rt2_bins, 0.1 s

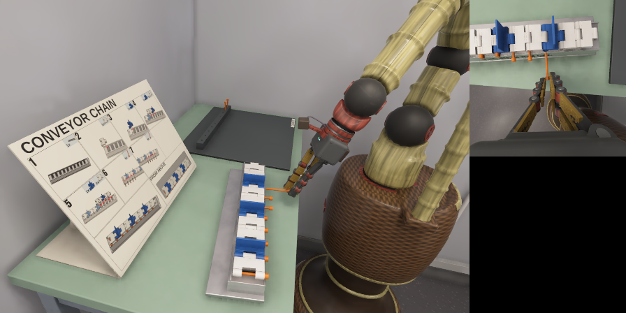R 321 306 59, 37 8 -93, 21 -98 0, 8. Camera 310 915 485, 24 -83 -51, -95 -32 6

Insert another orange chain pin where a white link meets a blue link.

0 129 128 129 128 128 128 255
